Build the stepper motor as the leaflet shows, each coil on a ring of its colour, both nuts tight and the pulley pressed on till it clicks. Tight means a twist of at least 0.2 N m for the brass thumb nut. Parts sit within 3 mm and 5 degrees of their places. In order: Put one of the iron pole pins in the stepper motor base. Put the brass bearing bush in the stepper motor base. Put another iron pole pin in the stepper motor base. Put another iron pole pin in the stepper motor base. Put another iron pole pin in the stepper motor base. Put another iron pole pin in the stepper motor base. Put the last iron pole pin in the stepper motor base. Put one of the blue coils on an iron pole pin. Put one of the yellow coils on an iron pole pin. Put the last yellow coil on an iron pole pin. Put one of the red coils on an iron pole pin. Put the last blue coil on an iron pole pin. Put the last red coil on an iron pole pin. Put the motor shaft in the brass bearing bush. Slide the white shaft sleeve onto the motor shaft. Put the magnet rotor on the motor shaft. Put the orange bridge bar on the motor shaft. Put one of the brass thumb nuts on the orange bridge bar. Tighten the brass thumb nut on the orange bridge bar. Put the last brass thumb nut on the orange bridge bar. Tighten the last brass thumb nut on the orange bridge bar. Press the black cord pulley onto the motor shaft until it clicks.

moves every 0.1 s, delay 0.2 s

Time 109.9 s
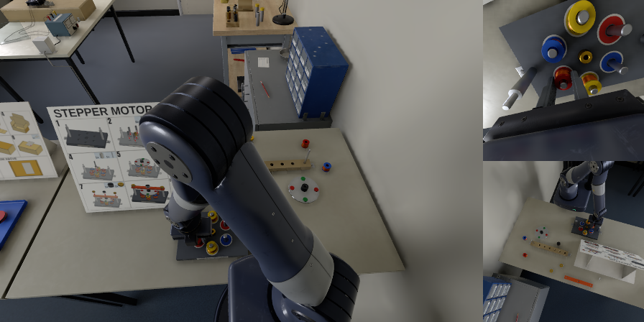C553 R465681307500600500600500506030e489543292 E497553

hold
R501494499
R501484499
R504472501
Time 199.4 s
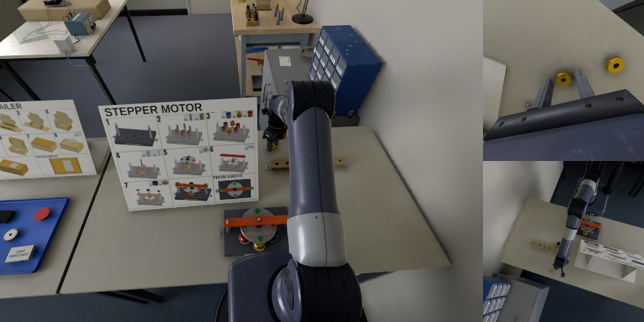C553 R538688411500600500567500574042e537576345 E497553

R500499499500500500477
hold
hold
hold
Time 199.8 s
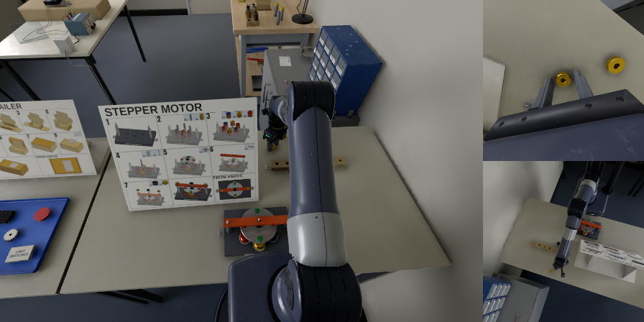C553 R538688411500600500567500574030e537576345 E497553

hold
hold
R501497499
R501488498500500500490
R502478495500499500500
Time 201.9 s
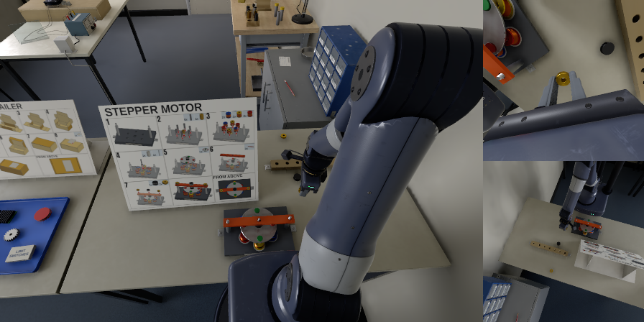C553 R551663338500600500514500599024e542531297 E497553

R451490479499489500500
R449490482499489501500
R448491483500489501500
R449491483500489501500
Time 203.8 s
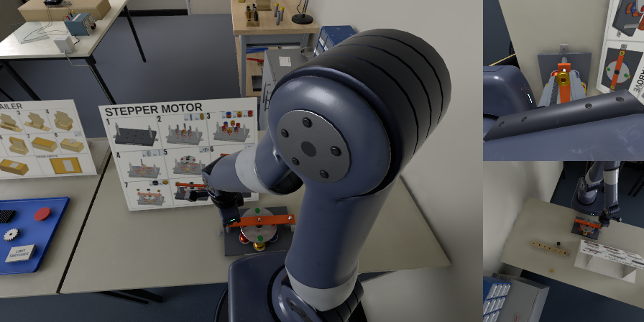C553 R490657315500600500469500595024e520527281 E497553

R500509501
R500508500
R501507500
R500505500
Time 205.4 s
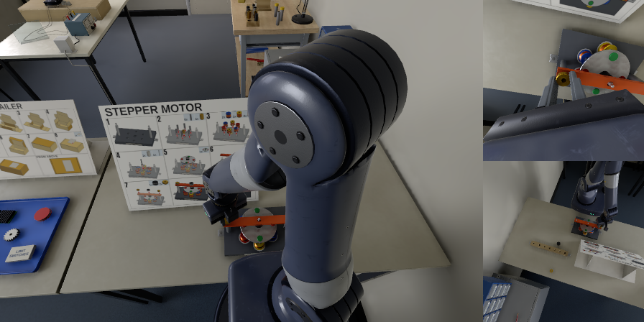C553 R490662316500600500594500533024e516529285 E497553

R499502500500554501500
R499502500501556500500
R499502500501555500500
R499502500501555500500
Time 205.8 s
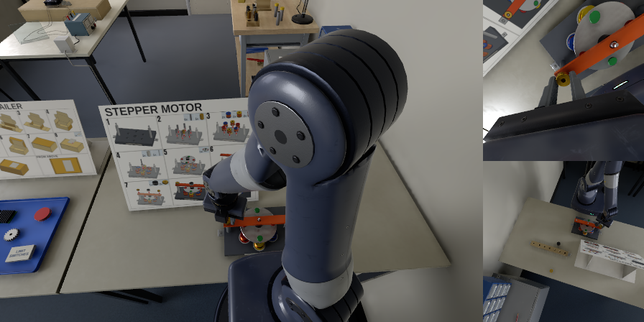C553 R490662316500600500589500454024e517529285 E497553

R499502500500554500500
R499502500500554501500
R499502500501554501500
R499502500501555500500
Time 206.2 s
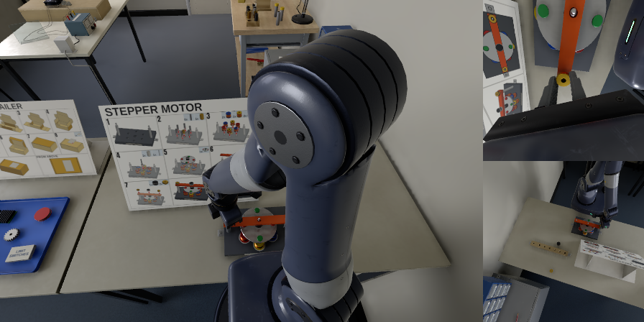C553 R490662316500600500528500404024e517529285 E497553

R499502500501555500500
R499502500500550500510
R499502500500533500508
hold
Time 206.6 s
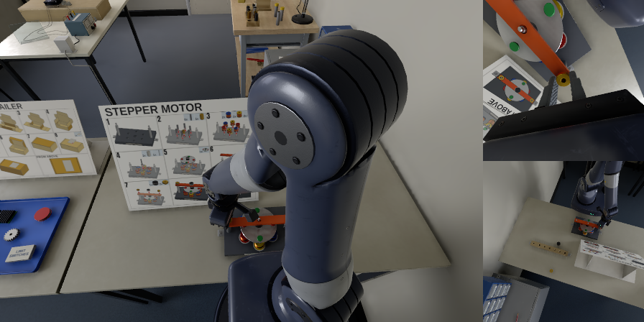C553 R490662316500600500451500413024e516529285 E497553

hold
R501499500
hold
hold
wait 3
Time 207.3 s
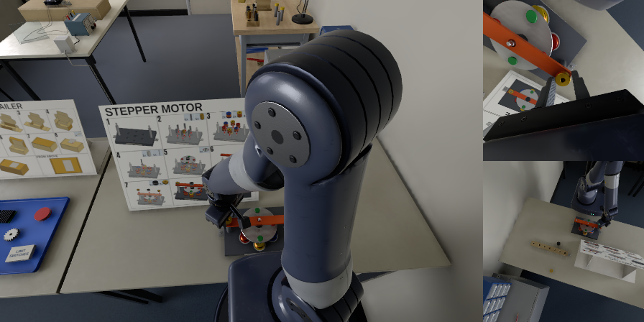C553 R489662316500600500443500418032e516529286 E497553

R501500500
R502500501
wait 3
R500500499500478500500
R500500499500454501500
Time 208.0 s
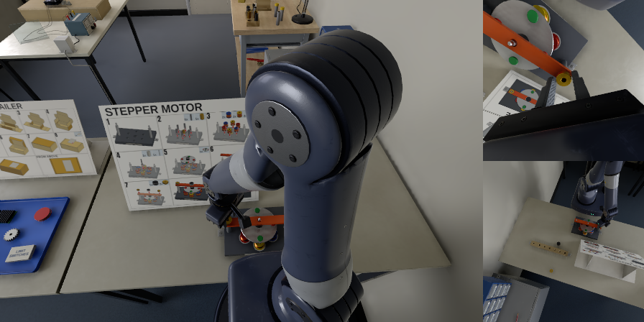C553 R490662316500600500443500418032e516529286 E497553

R501500500500446501500
R501499500500444500500
R501499500500445500500
R501500500499445501500
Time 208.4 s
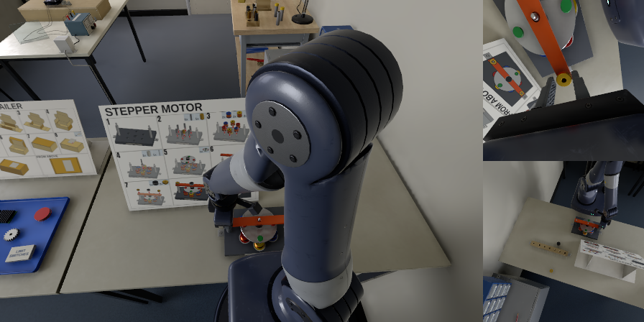C553 R490662316500600501514501401032e516529285 E497553

R501500500499445500500
R501500500500445500500
R501500499500446501500
R501499500499445501500
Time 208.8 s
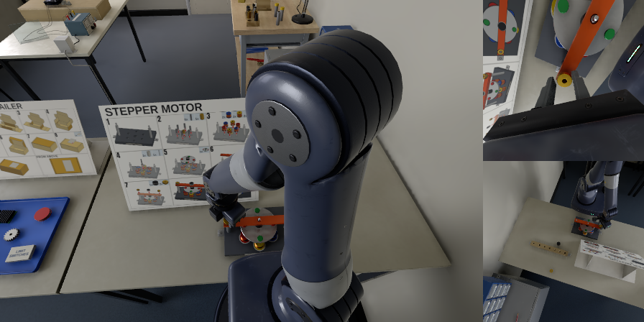C553 R490662316500600500583500444032e516529286 E497553

R501499500500444500500
R501500500500445500500
R501500499500445500500
R501500500499444500500
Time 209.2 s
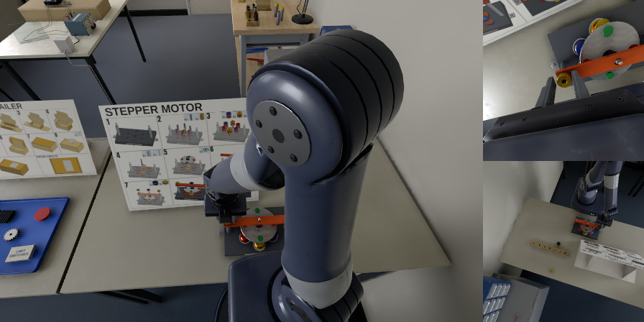C553 R490662316500600500597500523032e516529286 E497553

R501499500499445500500
R501499500500446501500
R501500500500445501500
R501500500500445500500
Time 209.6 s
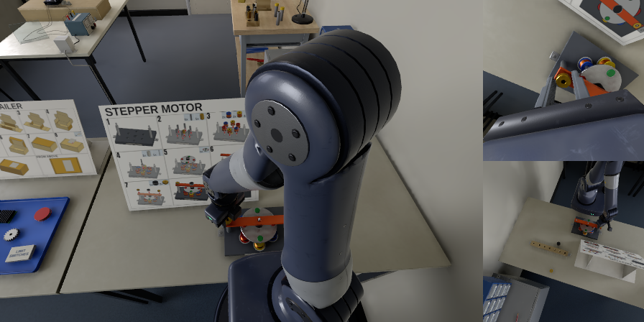C553 R490662316500600500548500588032e516529286 E497553

R500500500500444500500
R500499500500444500500
R501500500500445500500
R501500500499445500500
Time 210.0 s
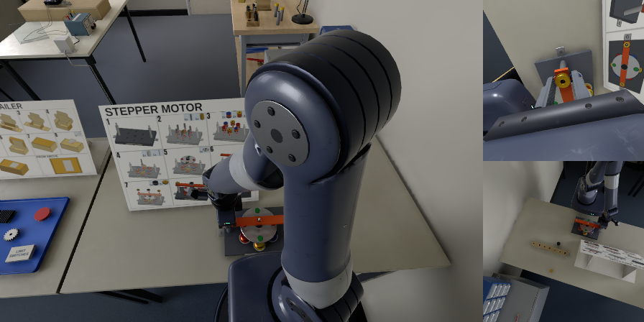C553 R490662316501600500467500594032e516529286 E497553

R501500499499445500500
R501499500500445501500
R501499500500445501500
R501500500500445500500
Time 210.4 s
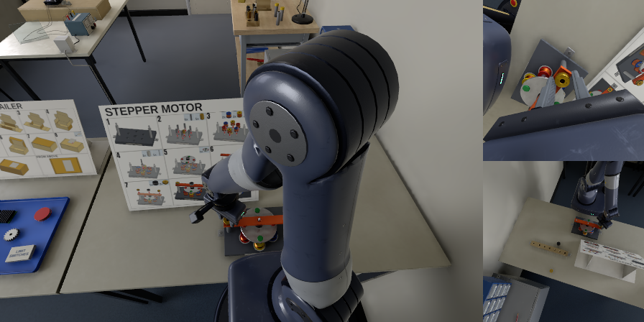C553 R490662316501600500408501539032e516529286 E497553

R501500500500445500500
R501500500499449501500
R501499500500467501500
R501499500500489500500
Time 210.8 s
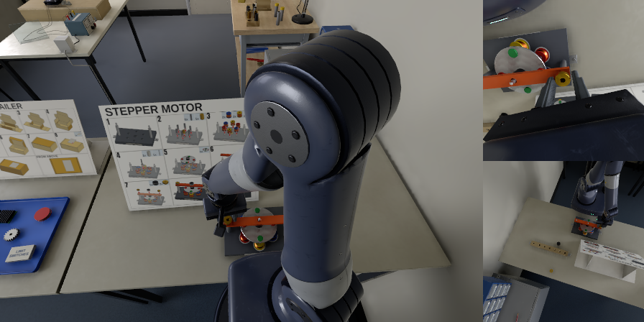C553 R490662316500600500408500460032e516529286 E497553

hold
R501500500500500500488
hold
hold
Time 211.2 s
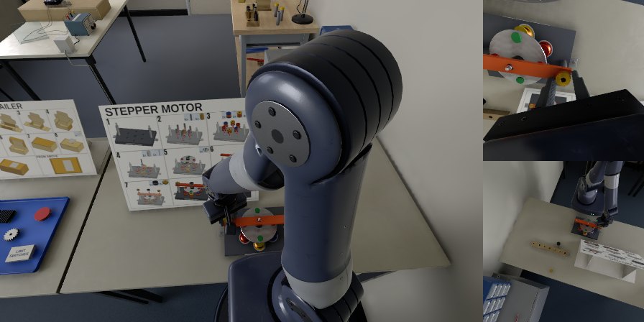C553 R490662316500600500413501451027e516529286 E497553

R501500499500500500492
R501500499500504500500
R501500499500523500500
R501500499500544500504
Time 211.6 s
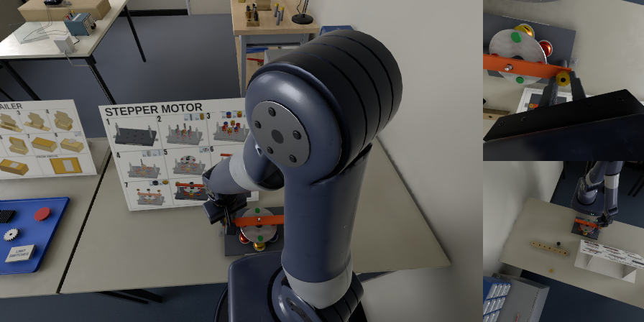C553 R490662316500600500412501453025e516529286 E497553

R501500499500554500500
R500500499500556500500
R500500499500555500500
R499500499500556500500
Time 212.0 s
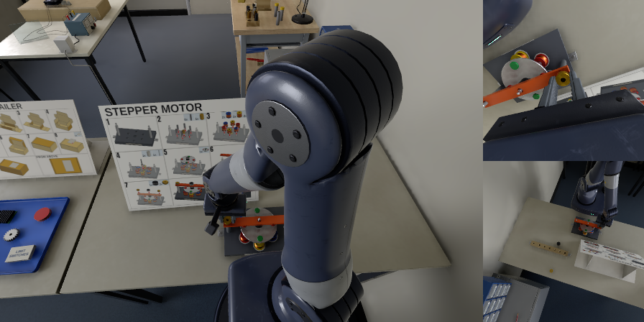C553 R490662316500600500403500524025e516529286 E497553

R499500499500556499500
R499500499500556499500
R498500500500556500500
R498500500501555500500
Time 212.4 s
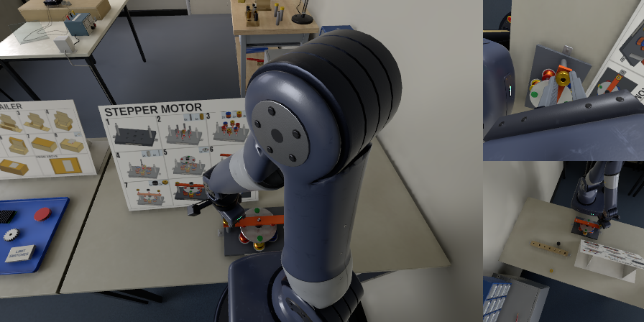C553 R490662316501600500453501588025e516529286 E497553

R498500500501556500500
R498500501501555501500
R498500501501556501500
R498500502501556501500
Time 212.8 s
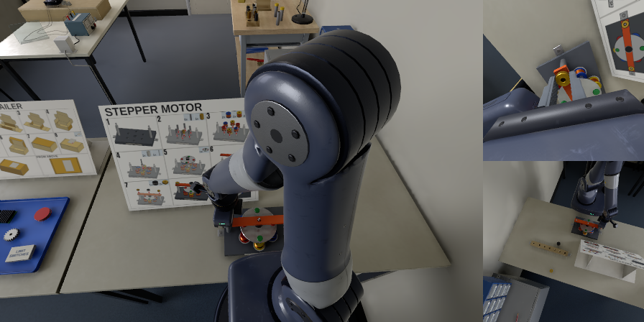C553 R490662316501600499532500595025e516529286 E497553

R498500502501556500500
R498500502501556500500
R498500503501556500500
R499500503501556500500
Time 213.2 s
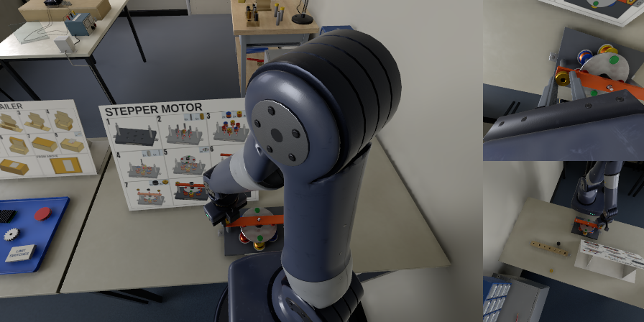C553 R490663316500600499592500539025e516529286 E497553

R499500503502557500500
R499500503502557500500
R500500503501555500500
R500500503501556500500
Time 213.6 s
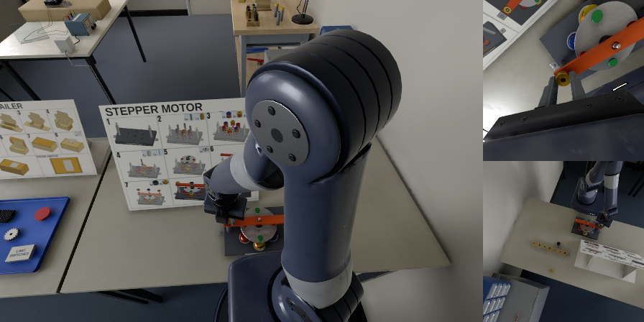C553 R490663316500600499591500458025e516529286 E497553

R501500503501556499500
R501500502501556499500
R501500502501556499500
R501500502501556500500
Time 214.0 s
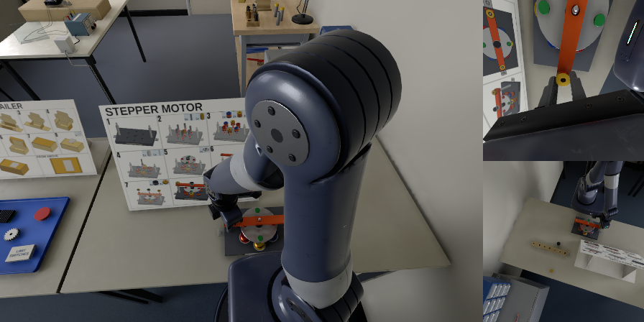C553 R490663316500600500530500405025e516529286 E497553

R501500502501556500500
R502500501501551499510
R502500501501533499507
hold
